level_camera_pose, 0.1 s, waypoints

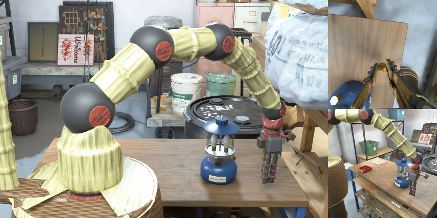R 401 748 1273, 0 100 0, 16 0 -99, 24. Camera 810, 0 35 94, 100 -1 0
R600687568500600500516500401024

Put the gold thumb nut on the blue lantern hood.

R596669570500600500524500403015
